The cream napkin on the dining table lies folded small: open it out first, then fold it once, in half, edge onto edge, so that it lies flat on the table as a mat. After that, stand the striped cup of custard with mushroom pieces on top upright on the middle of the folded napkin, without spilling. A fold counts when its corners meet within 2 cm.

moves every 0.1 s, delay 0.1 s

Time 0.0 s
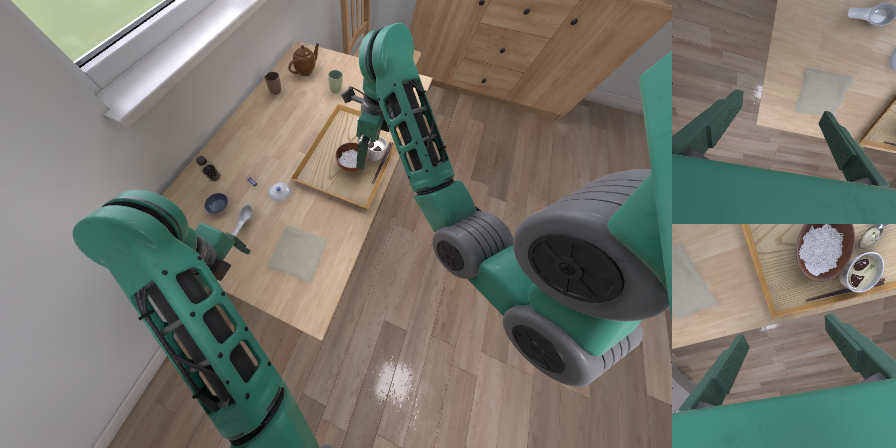C567 R523626362500600500541500591104e563598284 L443623274500600500541500591104e496586200 E434567

hold
B500495500
B501484500
B503468501
B504454501
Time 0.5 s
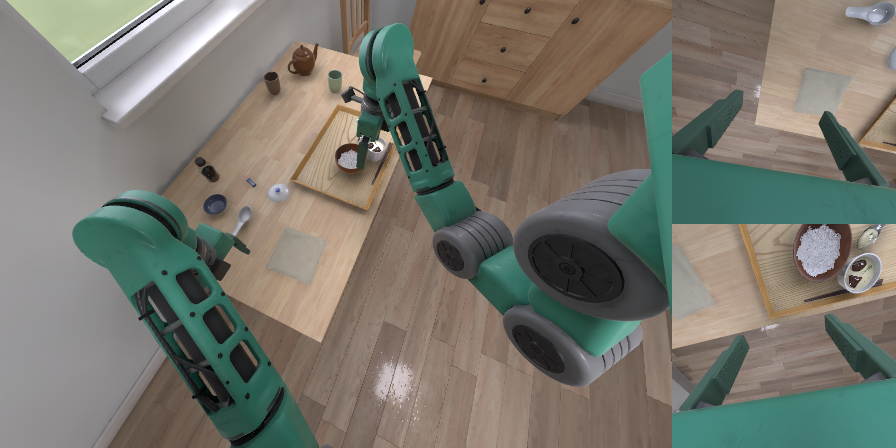C567 R523626361500600500541500591104e564598284 L443623274500600500541500591104e496586200 E434567

B505445501
B505441501
B505444501
B504450501
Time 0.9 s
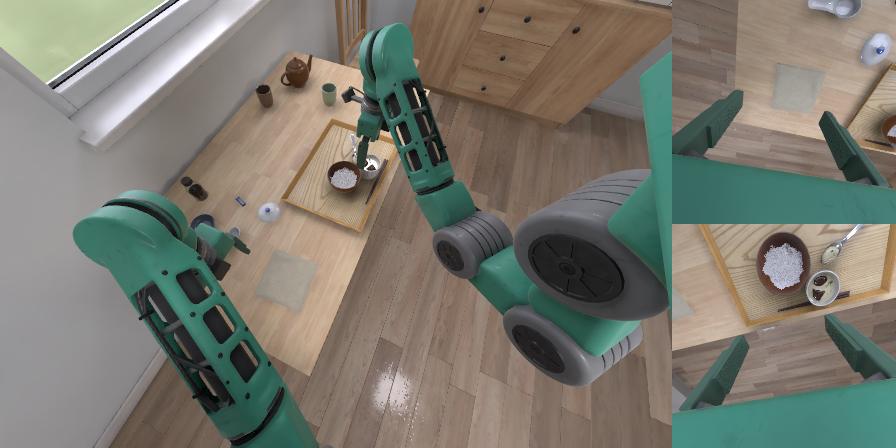C567 R523626362500600500541500591104e562599281 L443623274500600500541500591104e495586197 E434567

B503463501
B502479500
hold
hold
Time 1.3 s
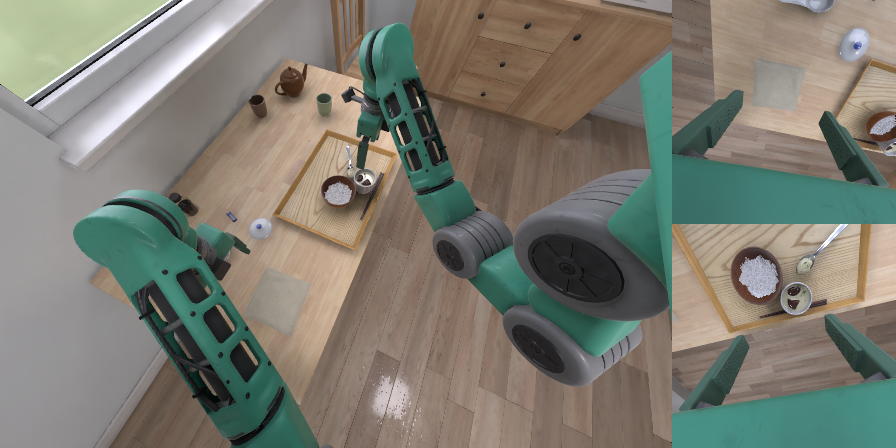C567 R523625362500600500541500591104e563598283 L443623274500600500541500591104e496586200 E434567

hold
hold
hold
hold
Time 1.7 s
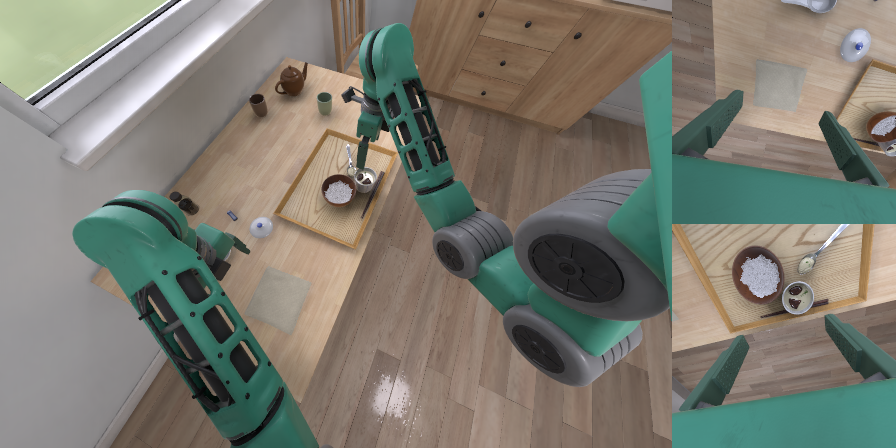C567 R523626362500600500541500591104e563598284 L443623274500600500541500591104e496586200 E434567

hold
E506500
E525501
E555502
E589503
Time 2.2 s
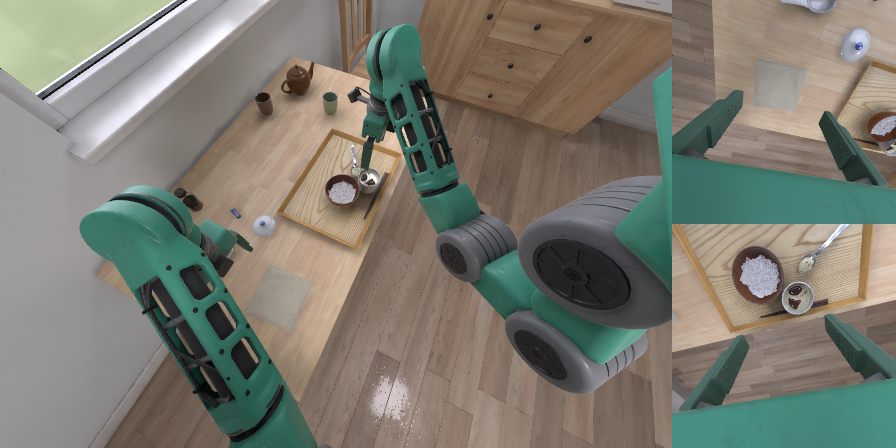C567 R527626361500600500543500590104e565598282 L444623276500600500543500590104e495586200 E436567

E619504
E640505
E649505
E646505
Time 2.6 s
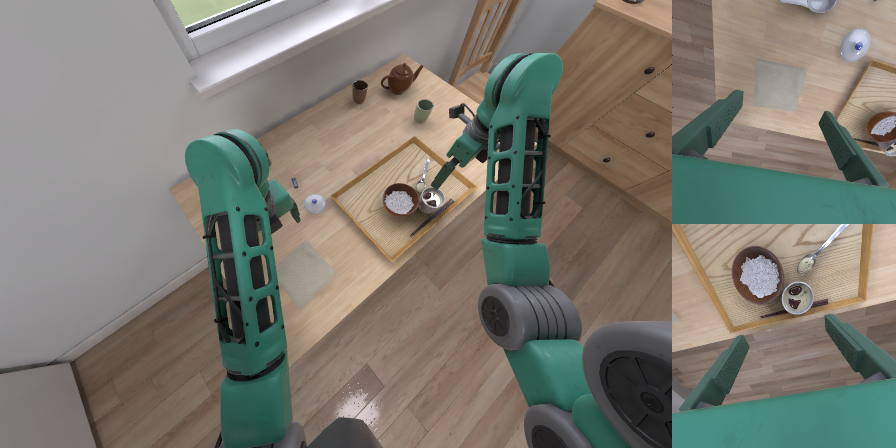C568 R584625333500600500582500558104e579598246 L471623299500600500582500558104e478586208 E465568

E630504
E602503
E567502
hold
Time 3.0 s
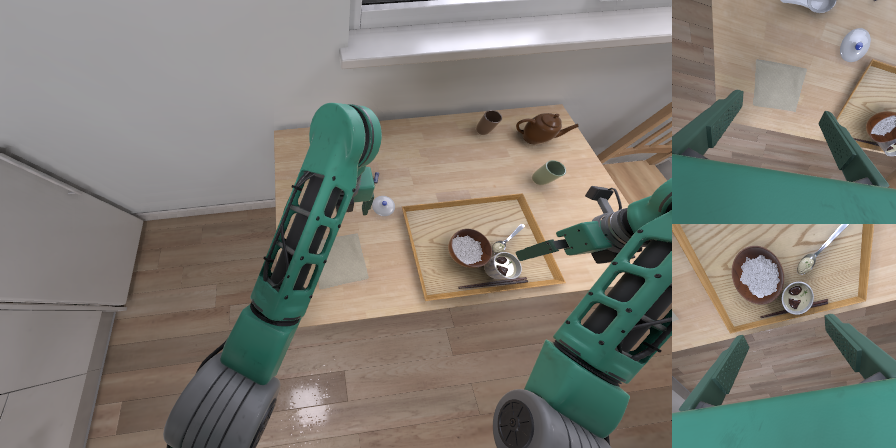C569 R622625278500600500600500509104e573598205 L506623306500600500600500509104e467585224 E495569

hold
hold
hold
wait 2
R479509501500499500493 L489507492500500500493
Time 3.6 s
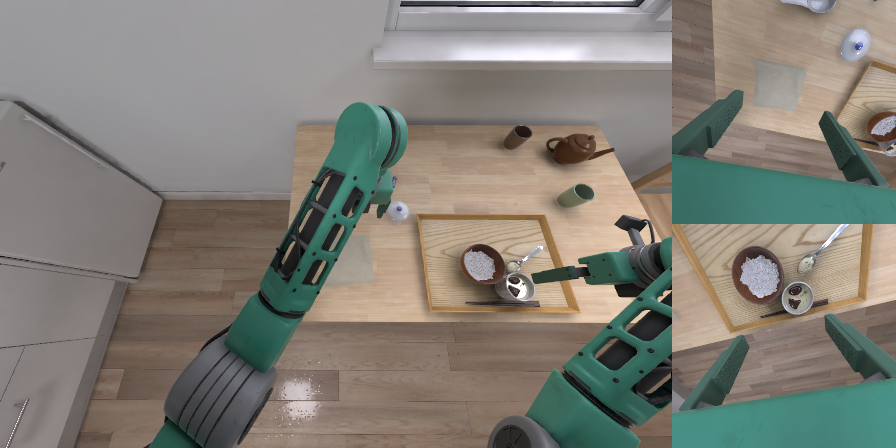C569 R625625268500600500600500500104e570598200 L512623305500600500600500500104e466585227 E500569

R458517502500499500486 L478514484500501500486
R442524502500498500500 L469519478
R443523502500498500479 L470518479500501500479
R445522504e485515479 L472517481
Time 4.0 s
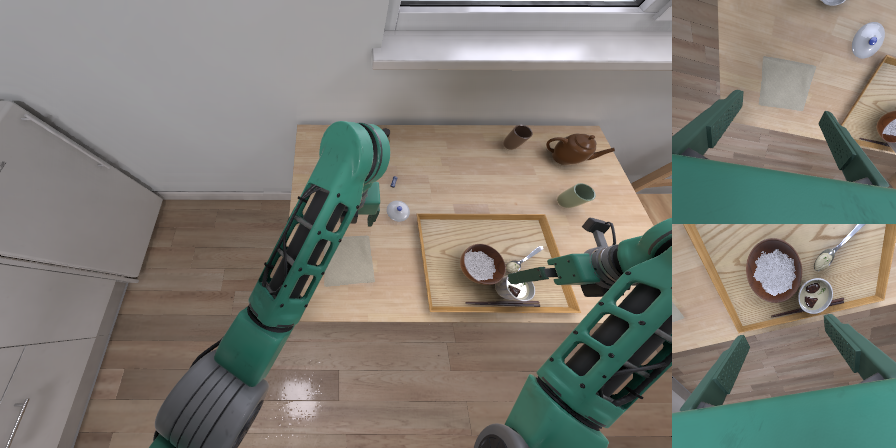C569 R612630269501600500600499502099e565603195 L505627300500600500600500499104e462590221 E500569

R444523504500498501485 L471519480500501500478
R444523503 L471519479
R445522503500498501491e495512483 L472518479499501500488
R445522503500498500500 L472518479
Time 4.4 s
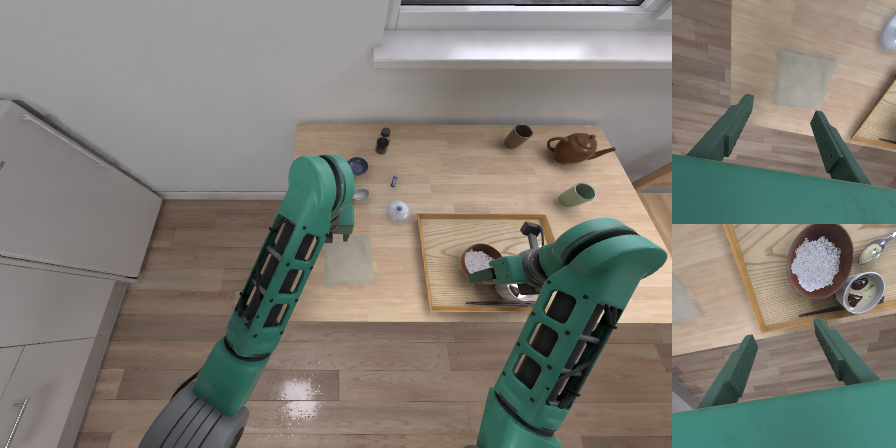C569 R590639270501600500600499504076e560609187 L494633293501600501600499499076e454596210 E500569

R444523503500498500491 L471518479499500501490
R444522504500498501500 L471519479500500501500
R445522504500498501490 L471518480500501500491
R445522503500498501500 L471519480
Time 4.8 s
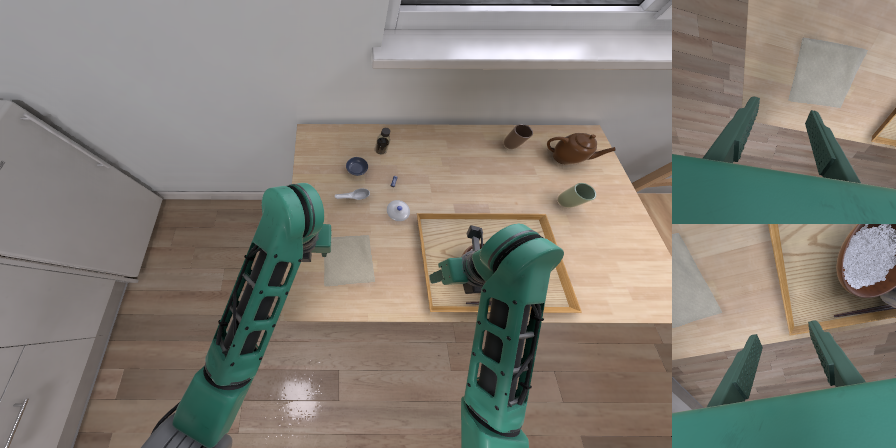C569 R569647271501600500600499507062e560615182 L483640284500600500600500498061e448600200 E500569

R445523502500498501491 L471518480500501500491
R445522503500498501500e503509505 L471518480
R445522503500498501491 L472518479499500501490
R445522504 L472518479499500501500
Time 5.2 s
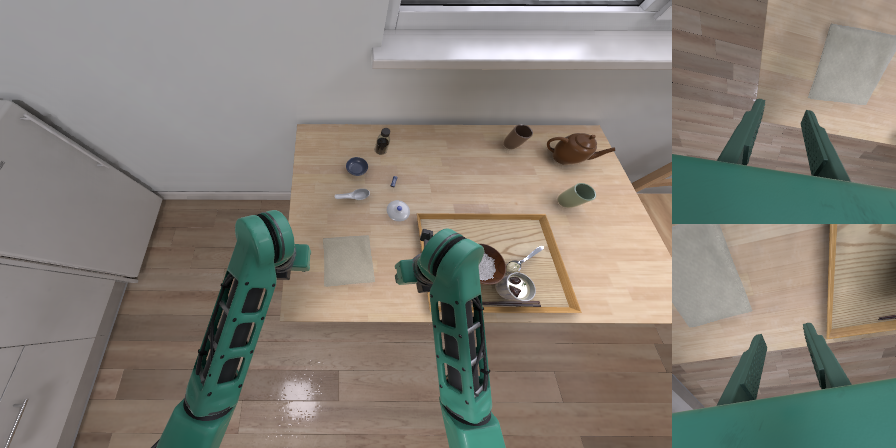C569 R547656272500600500600500509048e561620183 L472647277501600501600499497048e443604188 E500569

R444522504501498500490 L471519479500501500491
R444523504 L471518480500501500500
R445522503500498501490 L471518479500501500491
R445522504500498501500 L472518480
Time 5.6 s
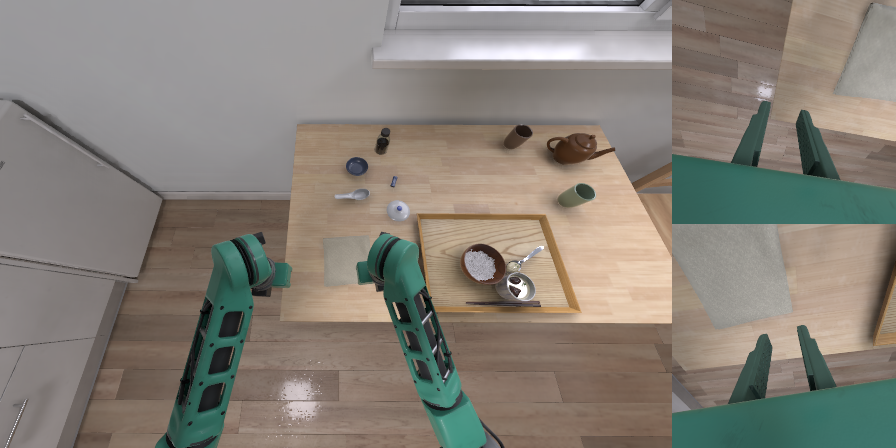C569 R525665273501600500599499512034e560623188 L461654268500600500600500496034e440605177 E500569

R445522504500498501490 L471518480500501500490
R446522503500498501500 L472518480
R450520504 L474516481
R467513503501499501500 L483511488
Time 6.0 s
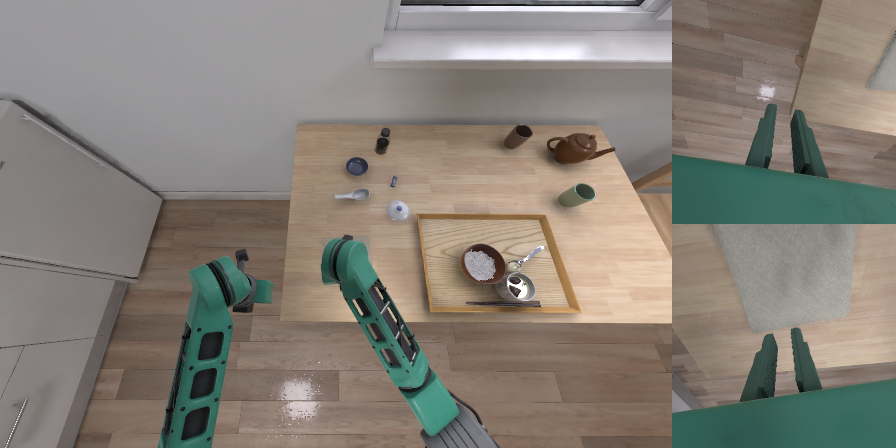C569 R506673274501600500599499514019e554625196 L451661261500600501600500495020e441606166 E500569

R485506502 L492505494
R497501501 Le500531504
Le501531505
hold
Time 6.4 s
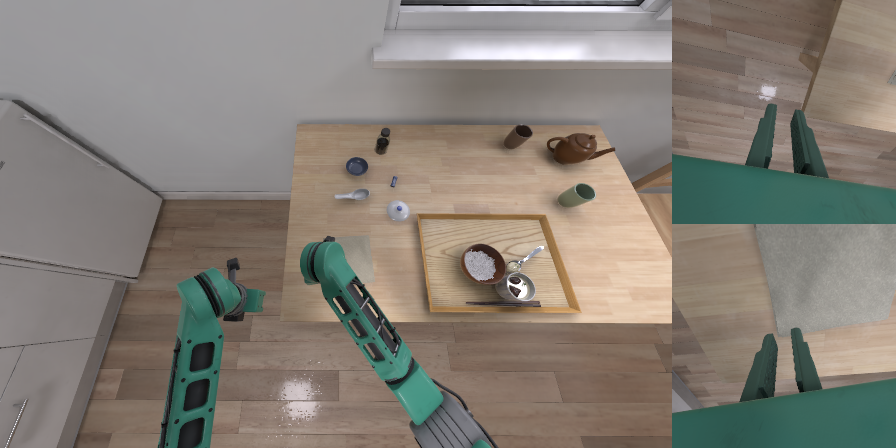C569 R495677275500600500599500515019e551626199 L445664257500600500600500495020e442607162 E500569

hold
hold
R502513501
R504525502
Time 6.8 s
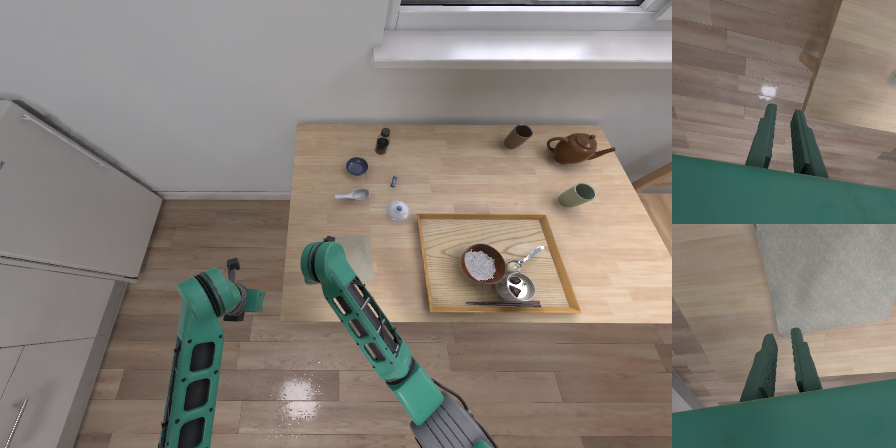C569 R495678275500600500599500515019e551626199 L445664257500600500600500495020e442607162 E500569

R504529501
R502521501
R500515500
R500510500
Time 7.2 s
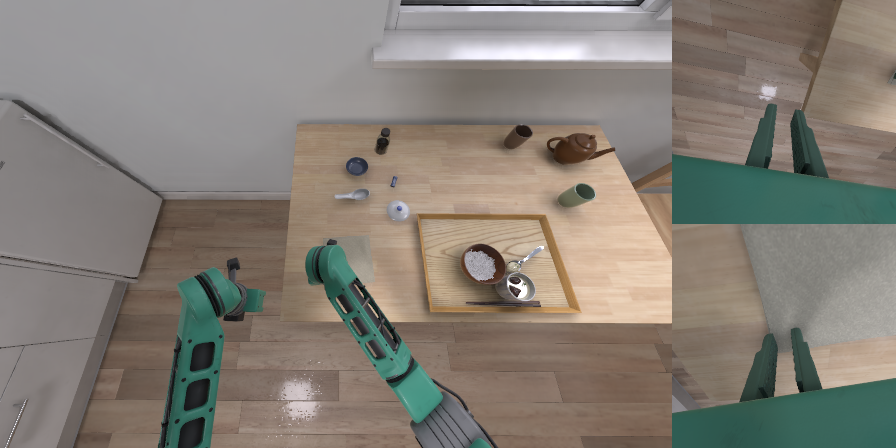C569 R496687275500600500599500515019e552627199 L445664257500600500600500495020e442607162 E500569

hold
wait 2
R501505498499500499493
R501502498500500499491
R501502498500499500491
